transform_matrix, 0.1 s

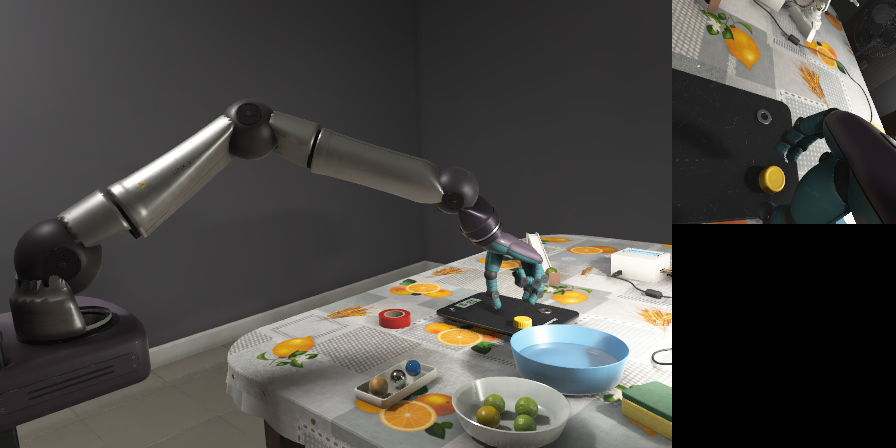R 700 -347 817, 1 0 -100, 90 -44 1, 50, tips 15 14 124, 23 79 126, 7 79 126, -10 40 66, -21 39 59. Camera -173 -883 1151, 65 74 -18, 74 -67 -6
matrix: 0.442 0.897 0.012 0.700 0.897 -0.442 -0.004 -0.347 0.002 0.013 -1.000 0.817; gripper: 0.050; thumb: 0.015 0.014 0.124; index: 0.023 0.079 0.126; middle: 0.007 0.079 0.126; ring: -0.010 0.040 0.066; little: -0.021 0.039 0.059

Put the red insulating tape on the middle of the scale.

matrix: 0.402 0.915 0.012 0.686 0.915 -0.402 -0.004 -0.316 0.001 0.013 -1.000 0.834; gripper: 0.054; thumb: 0.015 0.011 0.124; index: 0.023 0.082 0.126; middle: 0.007 0.082 0.126; ring: -0.010 0.041 0.066
